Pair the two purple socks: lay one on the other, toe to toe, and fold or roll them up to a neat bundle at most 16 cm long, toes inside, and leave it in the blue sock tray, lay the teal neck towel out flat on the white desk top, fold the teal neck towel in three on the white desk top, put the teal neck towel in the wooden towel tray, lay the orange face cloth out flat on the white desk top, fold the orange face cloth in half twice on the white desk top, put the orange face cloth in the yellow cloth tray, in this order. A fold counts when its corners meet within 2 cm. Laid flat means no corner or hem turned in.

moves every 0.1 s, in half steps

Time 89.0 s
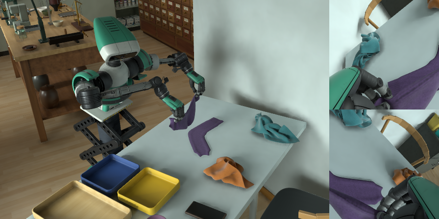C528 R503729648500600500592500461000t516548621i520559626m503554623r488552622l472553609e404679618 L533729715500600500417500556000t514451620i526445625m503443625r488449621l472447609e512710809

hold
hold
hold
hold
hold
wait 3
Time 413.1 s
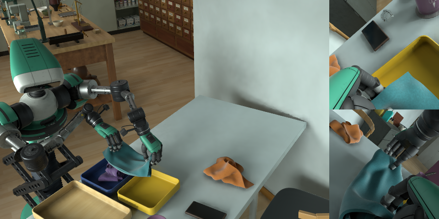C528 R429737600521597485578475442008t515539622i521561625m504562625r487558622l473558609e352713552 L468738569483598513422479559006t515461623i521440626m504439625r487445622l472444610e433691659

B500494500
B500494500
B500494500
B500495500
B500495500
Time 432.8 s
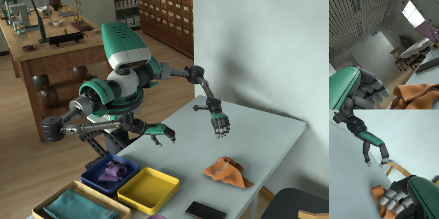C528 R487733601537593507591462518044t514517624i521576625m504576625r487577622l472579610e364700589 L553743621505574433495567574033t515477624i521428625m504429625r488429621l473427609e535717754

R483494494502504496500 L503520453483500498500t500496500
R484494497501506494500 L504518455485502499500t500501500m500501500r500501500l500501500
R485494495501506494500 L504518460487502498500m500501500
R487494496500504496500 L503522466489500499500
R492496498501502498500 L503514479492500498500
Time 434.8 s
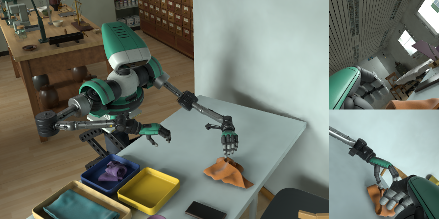C528 R483731599542591506590458513044t514517624i521576625m504576625r487577622l472579610e357696592 L558750593491561422507579561043t515482624i521424625m504424625r488423621l473421609e520739714

L502518492
L501522494
L498522495
L496518494
L497512496
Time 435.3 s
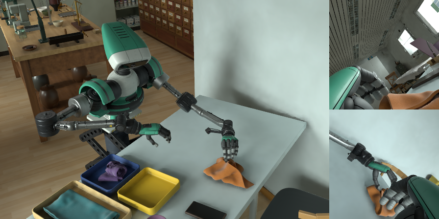C528 R483731599542591506590458513044t514517624i521576625m504576625r487577622l472579610e357696592 L558755591491562422507579561043t515482624i521424625m504424625r488423621l473421609e518739711

L497506496
L496504494
L495502493
L495500493
L492500494
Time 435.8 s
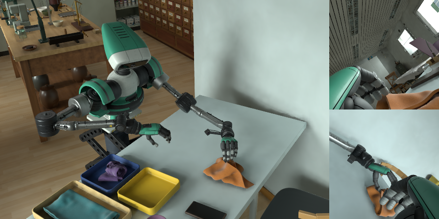C528 R483731599542591506590458513044t514517624i521576625m504576625r487577622l472579610e357696592 L557756590491562422507579561043t515482624i521424625m504424625r488423621l473421609e518739709

L493500492
L493500492
L493498492
hold
hold
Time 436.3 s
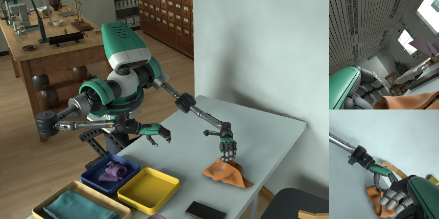C528 R483731599542591506590458513044t514517624i521576625m504576625r487577622l472579610e357696592 L555756588491562422507579561043t515482624i521424625m504424625r488423621l473421609e517739708

hold
L500500500
hold
L499498497
L498498495
L495498491
L494498490
L493496492e504496497
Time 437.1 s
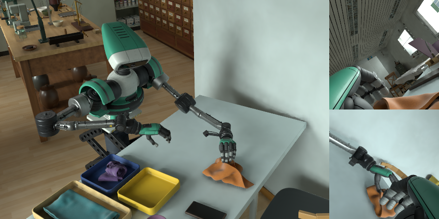C528 R483731599542591506590458513044t514517624i521576625m504576625r487577622l472579610e357696592 L554756587491562422507579561043t515482624i521424625m504424625r488423621l473421609e516738707

L491496491
L493496492t500499500i500501500m500501500r500501500l500501500
L492498494
Li500501500r500505500l500504500
Lt501492499i500504499m500502499r500506500l500506500
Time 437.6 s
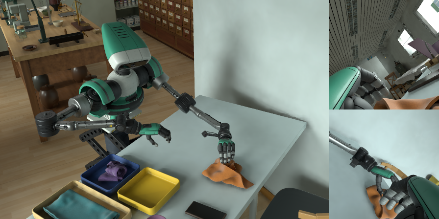C528 R483731599542591506590458513044t514517624i521576625m504576625r487577622l472579610e357696592 L553755585491562422507579561042t515482624i521425625m504425625r488425621l473422609e516738706

L501502503t500498500i500502500m500502500r500501500l500501500
L500504504t500496500i500504500m500505500r500503500l500504500
L502506505t500498501i500503501r500504500l500504500
L502504505i500504500m500505500l500504500
L501504507t500492500i500508500m500505500r500505500l500505500
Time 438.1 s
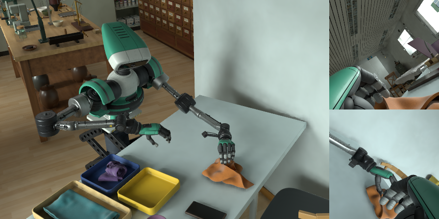C528 R483731599542591506590458513044t514517624i521576625m504576625r487577622l472579610e357696592 L553756586491562422507579561031t515476624i521430625m504430625r488432621l473429609e516738707

L499504506t500495500i500505500m500505500r500504500l500505500
L499504506t500491500i500509500m500509500r500504500l500505500
L500502504t500496500i500505500m500505500r500504500l500505500
L500502504t500496500i500505500m500505500r500504500l500506500
L500504504t500496500i500505500m500505500r500504500l500506500
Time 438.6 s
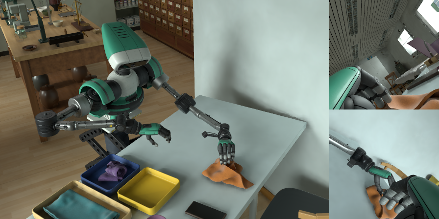C528 R483731599542591506590458513044t514517624i521576625m504576625r487577622l472579610e357696592 L553757587491562422507579561014t515468625i521440625m504439625r488438621l472436610e516739708

Lt500495500i500505500m500505500r500505500l500506500
Lt500495500i500506500m500505500r500505500l500506500
Lt500495500i500506500m500505500r500505500l500506500
Lt500495500i500506500m500505500r500505500l500506500
Lt500494500i500507499m500506500r500505500l500506500
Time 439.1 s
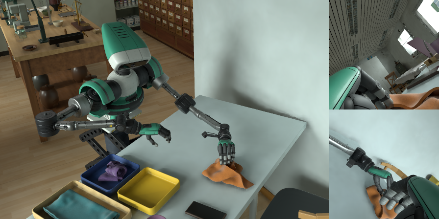C528 R483731599542591506590458513044t514517624i521576625m504576625r487577622l472579610e357696592 L553758587491562422507579561002t515463625i521446626m504446626r488445622l472446610e516740708

Lt500492499i500507498m500506499r500505500l500505500
Lt500493499m500507499r500505500
Lt501485495i499509497m500504498r500505500
Lt502474489i498515494m501507495
Lt504465484i497519492m501509494
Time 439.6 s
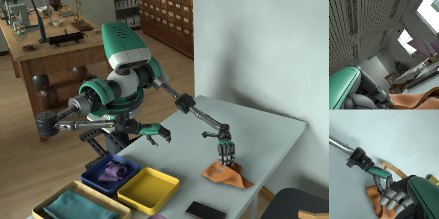C528 R483731599542591506590458513044t514517624i521576625m504576625r487577622l472579610e357696592 L553758587491562422507579561000t515462626i522449626m504448627r488452622l472451610e516740708

hold
hold
hold
hold
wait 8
L499494502
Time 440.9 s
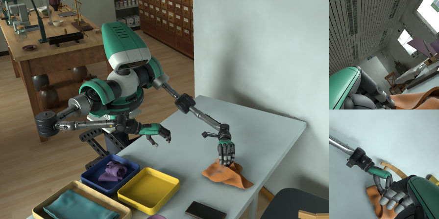C528 R483731599542591506590458513044t514517624i521576625m504576625r487577622l472579610e357696592 L553758587491562422507579561000t515461625i523450625m503448626r488453622l472451610e516740708

L498488504502498501500
L499482506
L499480506503496499500
L499478506504496500500
L498476508504496500500
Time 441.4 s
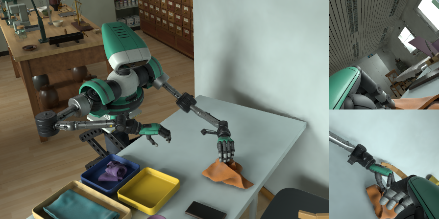C528 R483731599542591506590458513044t514517624i521576625m504576625r487577622l472579610e357696592 L553754589493563423506577563000t515461625i523450625m503448626r488453622l472451610e518740712

L499474511504496500500
L497474510505496498500
L496470509507494499500
L493468510509494500500e533472532
L489468513509494500500
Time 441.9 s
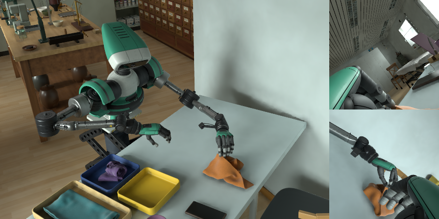C528 R483731599542591506590458513044t514517624i521576625m504576625r487577622l472579610e357696592 L552747591496568426503574568000t515461625i523450625m503448626r488453622l472451610e524737719

L489470513509494500500
L493480510
L497490505502498501500
hold
hold
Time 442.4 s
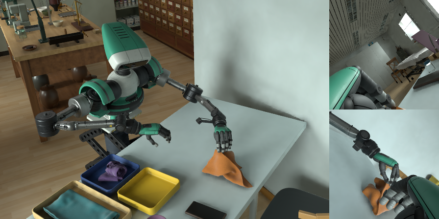C528 R483731599542591506590458513044t514517624i521576625m504576625r487577622l472579610e357696592 L551744593499570429501571570000t515461625i523450625m503448626r488453622l472451610e529731724

hold
hold
hold
hold
hold
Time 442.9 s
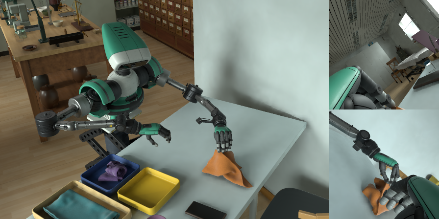C528 R483731599542591506590458513044t514517624i521576625m504576625r487577622l472579610e357696592 L551744593498570429501571570000t515461625i523450625m503448626r488453622l472451610e529731724

hold
hold
hold
hold
R498496499501500498500 L498484504503496499500
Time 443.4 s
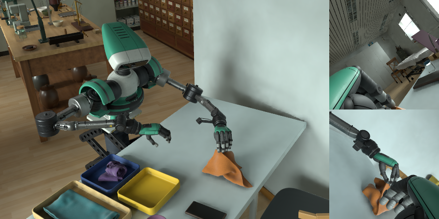C528 R483731599542591506590458513044t514517624i521576625m504576625r487577622l472579610e357696592 L551744593498570429501571570000t515461625i523450625m503448626r488453622l472451610e529731724

R496494498 L497468505504494500500
R494492499500500496500 L497456510506494501500e532436520
R494494499 L497458512505494503500
R494494499500500496500 L496456513505494503500
R496492500 L495458515505494503500
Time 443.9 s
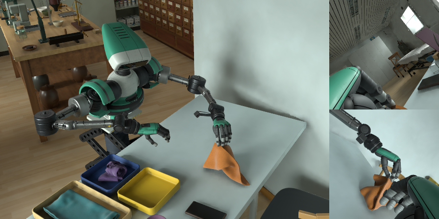C528 R482730599544589507588455513044t514517624i521576625m504576625r487577622l472579610e356695594 L550735595501573432497568573000t515461625i523451625m503448626r488453622l472451610e535718728

R494492499500502496500 L495458515505494503500
R492492498500502496500 L495458515504494502500
R492494498500500496500 L493456514504494502500e507466517
R492492498502500496500 L494456517504494502500
R492490498503500495500 L494456517504494502500
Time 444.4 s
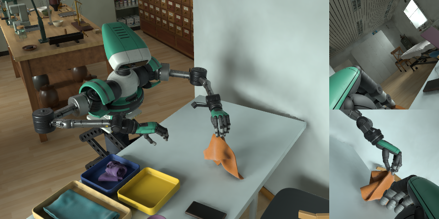C528 R480728599547588506587452513044t514517624i521576625m504576625r487577622l472579610e353693596 L549726599504576435492565575000t515461625i523451625m503448626r488453622l472451610e538708732

R492490498501500494500 L496456518503494504500
R491490500501500494500 L495454520503494504500
R489492499500500496500 L494456522503496504500
R487490500501500494500 L494454522503496504500
R487492500501500494500 L494454522501496503500
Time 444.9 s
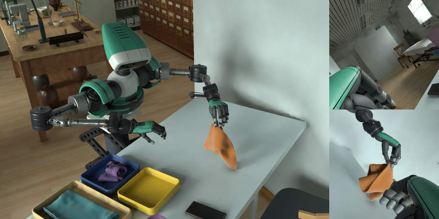C528 R478726598552585507584448512044t514517624i521576625m504576625r487577622l472579610e350692599 L548714604505577437487563576000t515461625i523451625m503448626r488453622l472451610e538705736

R485490499501500494500 L496452522501494503500
R487490500501500494500 L495452524501494503500
R484488501502500492500 L496452527503496504500e501474521
R484488501502500492500 L495452529503496504500
R484490501502500492500 L496450527501496503500
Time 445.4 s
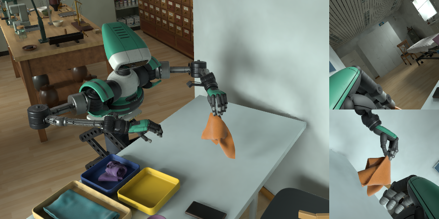C528 R474723598557582508581442511044t514517624i521576625m504576625r487577622l472579610e345692603 L547702610505578438482562576000t515461625i523451625m503448626r488453622l472451610e539700741

R483490503501498494500 L493450528501496503500
R484490501501498494500 L495452529500496504500
R486488502502500492500 L493452528500496504500
R488488501502500492500 L492452530501494503500
R488488501502500492500 L491452531499494502500
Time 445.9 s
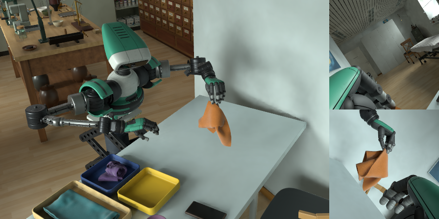C528 R471720599562578509577437511044t514517624i521576625m504576625r487577622l472579610e341694607 L545690617506579438477561576000t514461625i523451625m503448626r488453622l472451610e539696745

R488490501501500494500 L491454531499494502500
R488490503502500492500e488524516 L491456531499496502500e496480522
R488488503502500492500 L491456531499496502500
R487488500502500492500 L491458533498494504500
R488490501501500494500e490524515 L491460533498494504500
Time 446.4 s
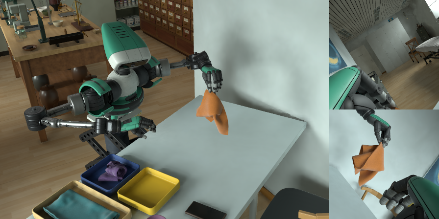C528 R468718599567573510572432510044t514517624i521576625m504576625r487577622l472579610e338699612 L543680625507578438472562574000t514461625i523451625m503448626r488453622l472451610e538692751

R490490502502500492500 L491458533499494502500
R490488502500500491500 L489456532497494501500
R490488502500500491500 L484454532497494501500
R490488502502500492500e493528514 L483456534497494501500e493480523
R490488502502500492500 L483458534496494503500
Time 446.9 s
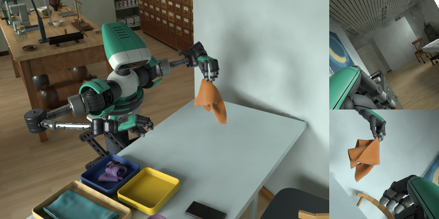C528 R466715599573568510567427510044t514517624i521576625m504576625r487577622l472579610e336705615 L540669633510576436468563571000t514461625i523451625m503447626r488453622l472451610e537688756

R490488502502500492500 L487460536496492503500
R492488503502498492500e496526513 L487462536497494501500e495492511
R495492502 L490476524e495492515
R497496501 L496490509500498500500
hold
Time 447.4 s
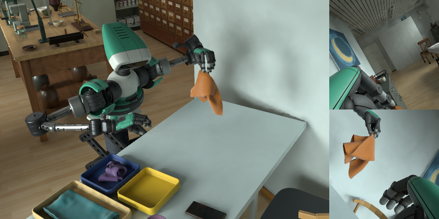C528 R465712600576564511563423509044t514517624i521576625m504576625r487577622l472579610e335710618 L538661640512575435464564568000t514461625i523451625m503447626r488453622l472451610e535685760

hold
hold
hold
hold
L499500502
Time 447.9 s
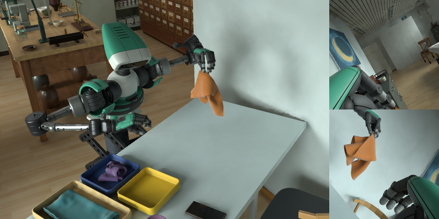C528 R464712600576564511564423509044t514517624i521576625m504576625r487577622l472579610e335710618 L538662640512575435464564568000t514461625i523451625m503447626r488453622l472451610e535685760

hold
hold
hold
hold
hold
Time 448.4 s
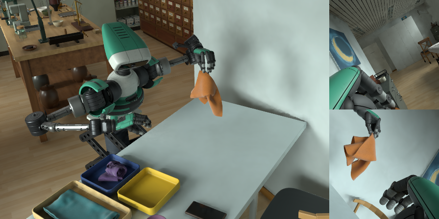C528 R464712600576564511564423509044t514517624i521576625m504576625r487577622l472579610e335710618 L538662640512575435464564568000t514461625i523451625m503447626r488453622l472451610e535686760

hold
hold
hold
hold
hold
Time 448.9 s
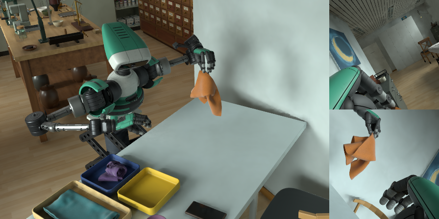C528 R464712600576564511564423509044t514517624i521576625m504576625r487577622l472579610e335710618 L538662640512575435464564568000t514461625i523451625m503447626r488453622l472451610e535686760

hold
hold
hold
hold
hold
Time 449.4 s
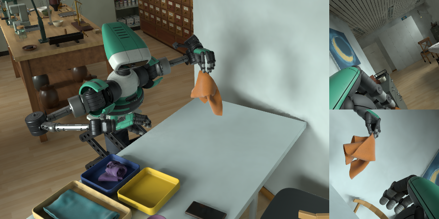C528 R464712600576564511564423509044t514517624i521576625m504576625r487577622l472579610e335710618 L538662640512575435464564568000t514461625i523451625m503447626r488453622l472451610e535686760

hold
hold
hold
hold
hold
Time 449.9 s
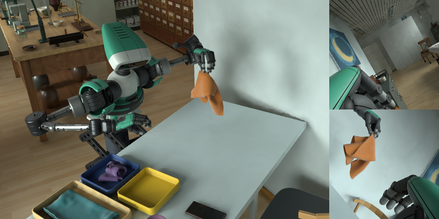C528 R464712600576564511564423509044t514517624i521576625m504576625r487577622l472579610e335710618 L538662640512575435464564568000t514461625i523451625m503447626r488453622l472451610e535686760

hold
hold
hold
hold
hold
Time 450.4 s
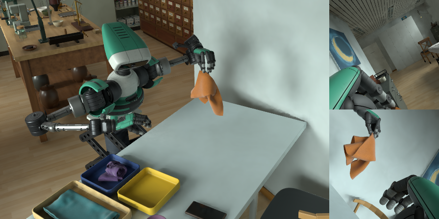C528 R464712600576564511564423509044t514517624i521576625m504576625r487577622l472579610e335710618 L538662640512575435464564568000t514461625i523451625m503447626r488453622l472451610e535686760

hold
hold
hold
hold
hold
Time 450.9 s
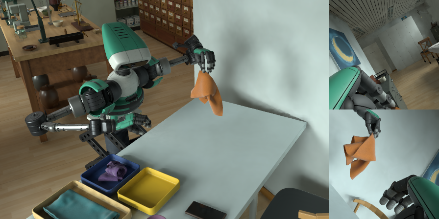C528 R464712600576564511564423509044t514517624i521576625m504576625r487577622l472579610e335710618 L538662640512575435464564568000t514461625i523451625m503447626r488453622l472451610e535686760

hold
hold
hold
hold
hold
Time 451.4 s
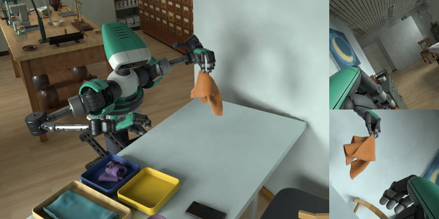C528 R464712600576564511564423509044t514517624i521576625m504576625r487577622l472579610e335710618 L538662640512575435464564568000t514461625i523451625m503447626r488453622l472451610e535686760

hold
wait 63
R528500502509500509500e516490468
R555500506519502516500 Le500500500
R573498509524502520500e551450418
R571492510524502518500
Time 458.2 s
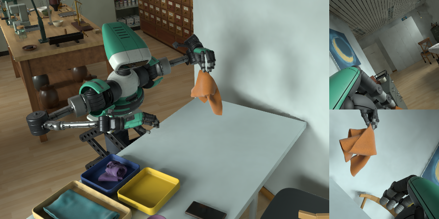C528 R475713601569570519572430500044t514517624i521576625m504576625r487577622l472579610e341703608 L538662640512575435464564568000t514461625i523451625m503447626r488453622l472451610e535685760

R565500512527502518500
R565498512529502514500t501501500i500499500m500499500r500499500l500499500
R564500511530504512500
R559500511530504512500
R557500510530506512500
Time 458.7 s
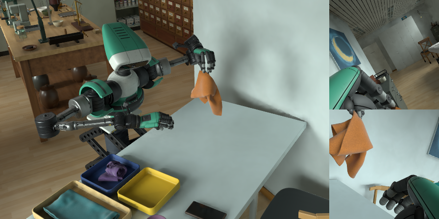C528 R490713605560571536580442482042t515518624i521575625m504576625r487576622l473578610e357698593 L538662640512575435464564568000t514461625i523451625m503447626r488453622l472451610e535686760

R556500507531506510500
R555504506531506509500
R555506506531506509500
R552506507532506507500
R551504509532508507500e550498480
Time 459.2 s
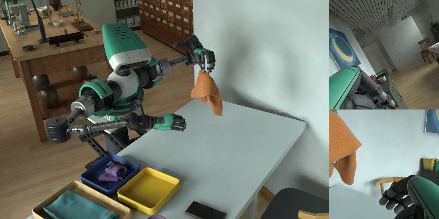C528 R504714607557564552582456464042t515518624i521575625m504575625r487576622l473578610e371700585 L538662640512575435464564568000t514461625i523451625m503447626r488453622l472451610e535686760

R548504510531508504500
R548502510532508502500
R547506507532510502500
R547504507532510502500t500501500r500499500
R545504508531510500500m500499500 L500498500
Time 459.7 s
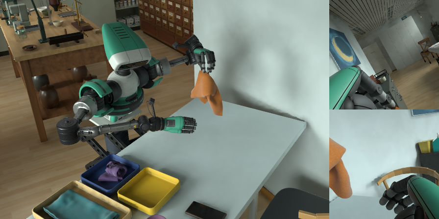C528 R516714610559549564580470448042t515519624i521575625m504575625r487576622l473578610e383700581 L538662640512575435464564568000t514461625i523451625m503447626r488453622l472451610e535686760

R543504508532510498500
R541504511532512498500
R541504511532512498500
R539506512532512498500
R538506509530512497500i500499500l500499500
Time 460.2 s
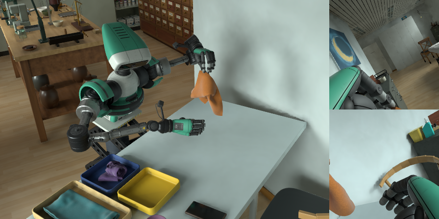C528 R527715613566530569574485435041t515519624i521575625m504575625r487575622l473578610e393710580 L538662640512575435464564568000t514461625i523451625m503447626r488453622l472451610e535686760

R537506511531514495500
R537506511529514494500
R535506510529514494500
R533506509527512495500
R522504506520508496500
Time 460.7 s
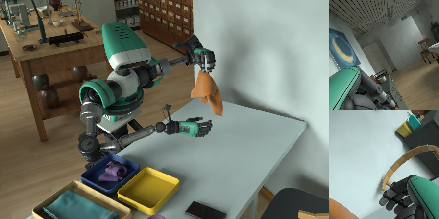C528 R535716615574512567567498426040t515519624i521574625m504574625r487575622l473577610e402728586 L538662640512575435464564568000t514461625i523451625m503447626r488453622l472451610e535686760

hold
hold
hold
hold
hold
hold
